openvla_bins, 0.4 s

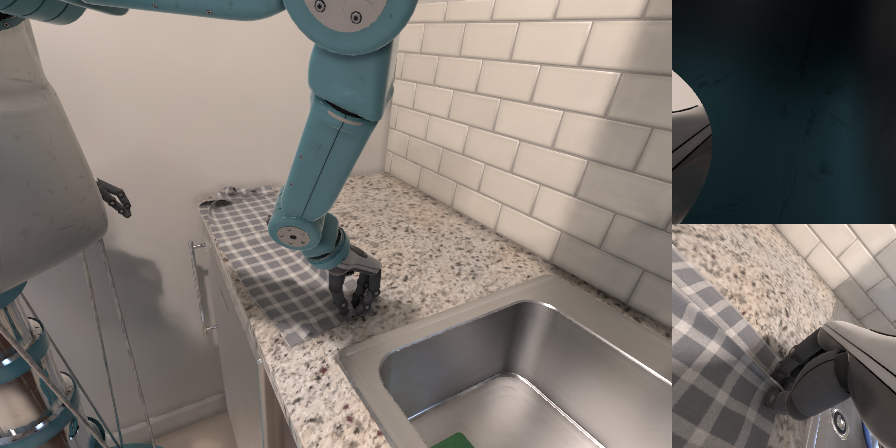R 28 137 608, -5 89 46, 87 -19 45, 6, tips 15 31 124, 21 54 125, 4 50 126. L -500 -5 752, 10 84 54, -84 36 -41, 96, tips 15 12 123, 21 -106 124, 4 -106 125. Camera 1324, 5 -89 -46

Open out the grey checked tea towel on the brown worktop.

134 121 113 127 129 127 0 131 153 118 126 109 121 129 123 124 128 128 128 128 128 128 255 128 128 128 128 128 128 128 128 128
